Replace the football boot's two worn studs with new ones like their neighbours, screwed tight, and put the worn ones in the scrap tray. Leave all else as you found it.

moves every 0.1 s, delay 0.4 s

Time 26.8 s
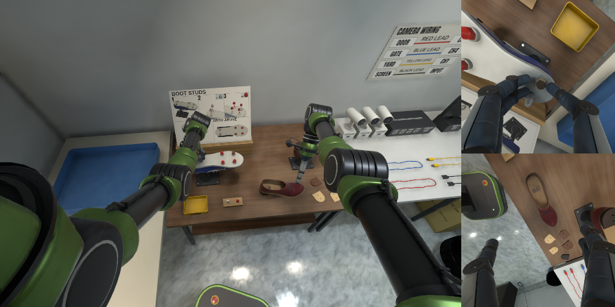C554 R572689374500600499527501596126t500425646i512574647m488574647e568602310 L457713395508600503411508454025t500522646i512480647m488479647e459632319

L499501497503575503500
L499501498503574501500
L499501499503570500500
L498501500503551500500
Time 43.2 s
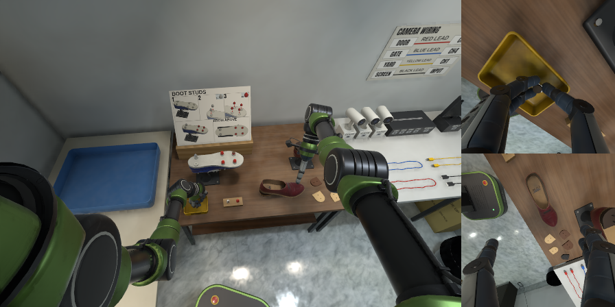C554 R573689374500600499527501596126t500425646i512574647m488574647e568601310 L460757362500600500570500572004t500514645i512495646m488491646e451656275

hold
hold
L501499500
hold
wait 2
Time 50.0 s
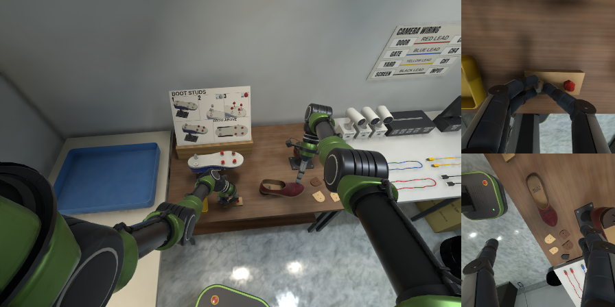C554 R572689374500600499527501596126t500425646i512574647m488574647e568601310 L496757364502600500600498505007t500516645i512492646m488492646e461648296

L501487498
hold
L500498499
hold
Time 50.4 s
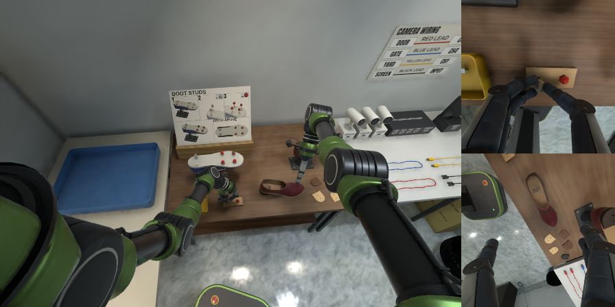C554 R573689374500600499527501596126t500425646i512574647m488574647e568601310 L496750364502600500600498505007t500516645i512492646m488492646e460651290

hold
L497483501500495500500
L493466504500489500500
L488447509500480500500
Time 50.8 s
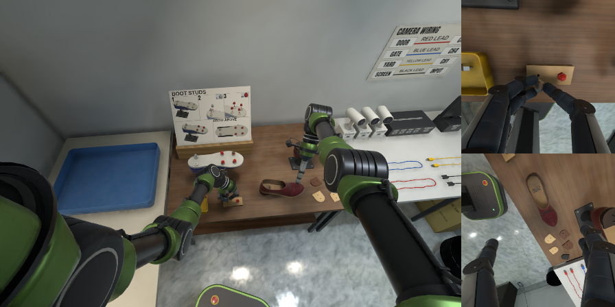C554 R572689374500600499527501596126t500425646i512574647m488574647e568601310 L496748364502600500600498505007t500516645i512492646m488492646e460652288

L484434512500473500500
L481425514500465500500
L479421515500460500500
L471425521500457500500
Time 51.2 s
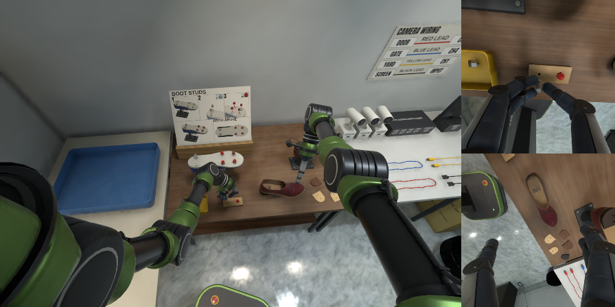C554 R572689374500600499527501596126t500425646i512574647m488574647e568601310 L495744365502600500600498510007t500516645i512492646m488492646e459653285

L462435528500455500500
L450454537500455500500
L443472543500457500500
L443487545500463500500
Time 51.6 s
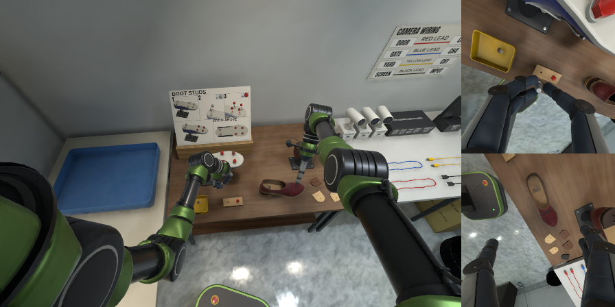C554 R573689374500600499527501596126t500425646i512574647m488574647e568602311 L488718370502600501588498548007t500516645i512492646m488493646e456656277

L447495543500469501500
L456499536501476501500
L465499526501483501500
L478499515
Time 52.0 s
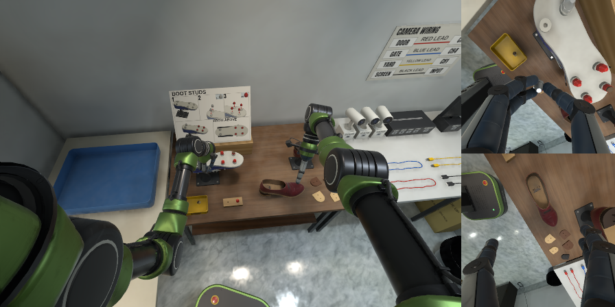C554 R573689374500600499527501596126t500425646i512574647m488574647e568601311 L472704382502600501554498584007t500516645i512492646m488493646e454655279

hold
L496499501
hold
hold
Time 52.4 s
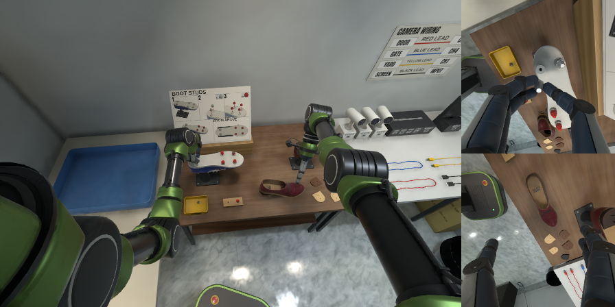C554 R573689374500600499527501596126t500425646i512574647m488574647e568601310 L458703393502600501530498595006t500516645i512492646m488493646e452652288

hold
hold
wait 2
L501500498
hold
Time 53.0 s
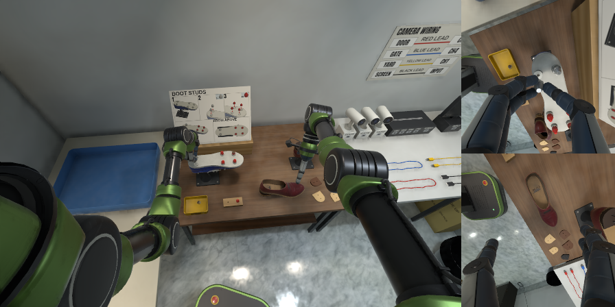C554 R573689374500600499527501596126t500425646i512574647m488574647e568602310 L456703394501600502528498596006t500516645i512492646m488493646e451652289

L501500499500499500500
hold
hold
hold
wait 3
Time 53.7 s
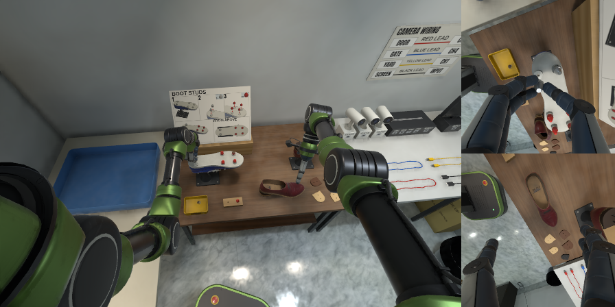C554 R573689374500600499527501596126t500425646i512574647m488574647e568601310 L456704394501600502528498596006t500516645i512492646m488493646e452652289

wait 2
L501505499
L502512499
L502518499500500501500
L501519498
L500515498
L500511498
L500508498
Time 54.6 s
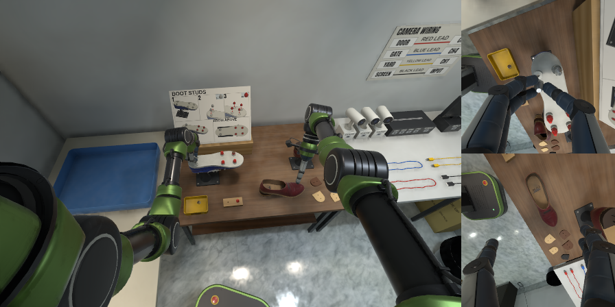C554 R573689374500600499527501596126t500425646i512574647m488574647e568602310 L457705395501600502527498596006t500516645i512492646m488493646e452652289

L501506499
L501504499
L501502499500504500500
L500501498500521500500
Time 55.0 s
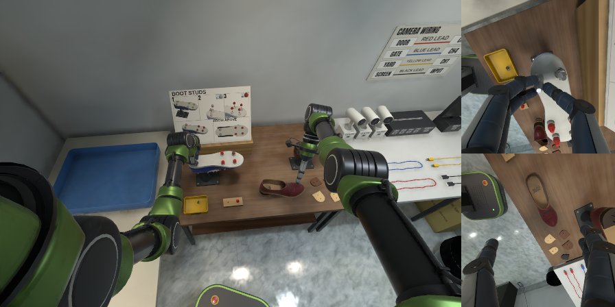C554 R573689374500600499527501596126t500425646i512574647m488574647e568601310 L457711394500600501527499596006t500516645i512492646m488493646e452652289

L499500498499541500500t500497499i500503499m500502499
L499500499498558501500i500504499
L499500499497568502500t500495498
L499499500497572503500t500494498m500502500
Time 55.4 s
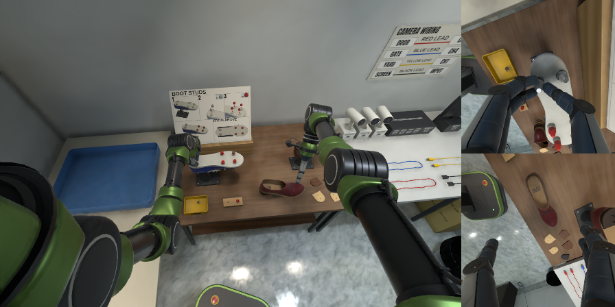C554 R573689374500600499527501596126t500425646i512574647m488574647e568602310 L457713394500600501528499596006t500516645i512492646m488493646e452652290

L500499499498574504500
L500499499499574505500i500504498
L501500499499574504500m500502499
L501500500499574503500
